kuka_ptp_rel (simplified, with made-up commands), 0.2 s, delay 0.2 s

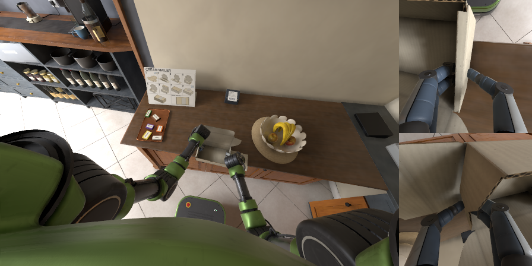R joints -19 -11 96 -36 -71 -52, 480 -137 31, 50 24 -83, -7 97 24, 2, tips 0 -9 144, 12 9 146, -12 10 147. L joints -20 10 78 -27 -96 -74, 494 91 29, -1 -21 -98, 5 98 -21, 3, tips 0 9 141, 12 -10 144, -12 -11 143. Torso joints 764. Base. Camera 96 12 925, 51 9 -86, 18 -98 0

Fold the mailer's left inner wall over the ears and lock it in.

R: GRIP(25.1)
R: SET_thumb({thumb_x 0.0, thumb_y -2.4, thumb_z 0.4})
R: SET_index({index_x 0.0, index_y 1.4, index_z 0.3})
R: SET_middle({middle_x 0.0, middle_y 1.7, middle_z 0.1})
L: GRIP(0.0)
